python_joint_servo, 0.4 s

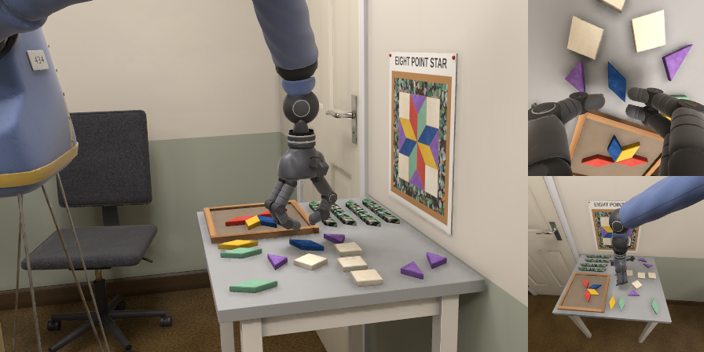R joints 107 23 -127 110 -56 5 -31, 694 -82 49, -1 1 -100, -92 -40 0, 32, tips 0 -28 159, 15 26 160, -15 27 160. Torso joints 706. Base. Camera 535 -1299 446, 6 97 -22, 100 -7 -4
arm.servo_j([1.860, 0.403, -2.219, 1.913, -0.979, 0.089, -0.537])
arm.gripper.move(0.032)
arm.move_thumb(0.000, -0.028, 0.159)
arm.move_index(0.015, 0.026, 0.160)
arm.move_middle(-0.015, 0.027, 0.160)
torso.move(0.706)
base.move(0.000, 0.000, 0.000)

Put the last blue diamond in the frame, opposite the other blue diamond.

arm.servo_j([1.847, 0.412, -2.211, 1.908, -0.999, 0.076, -0.598])
arm.gripper.move(0.033)
arm.move_thumb(0.000, -0.029, 0.159)
